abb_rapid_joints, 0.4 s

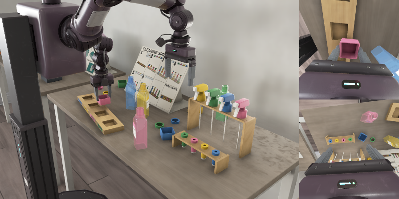R joints 19 127 -19 120 -75 32 112, 324 -456 324, 0 0 -100, 0 100 0, 110. L joints 86 27 -113 124 -71 -17 85, 296 75 79, 1 0 -100, 98 -19 1, 57. Torso joints 780. Base. Camera -390 -1188 679, 57 72 -40, 78 -62 0
T_ROB_R: MoveAbsJ [19.4,126.9,-18.9,120.2,-74.8,31.7,112.0], vmax, fine, tool0;
T_ROB_R: g_MoveTo 110.0;
T_ROB_L: MoveAbsJ [86.5,26.5,-113.0,124.3,-71.0,-16.8,84.9], vmax, fine, tool0;
T_ROB_L: g_MoveTo 57.1;
Set_torso [779.8];
Set_base [0.0,0.0,0.0];

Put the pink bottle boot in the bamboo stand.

T_ROB_R: MoveAbsJ [19.4,126.9,-18.6,120.3,-74.8,31.8,112.2], vmax, fine, tool0;
T_ROB_L: MoveAbsJ [84.3,10.7,-114.4,121.4,-70.4,-18.0,98.4], vmax, fine, tool0;
T_ROB_L: g_MoveTo 52.3;
Set_base [0.1,0.1,0.0];
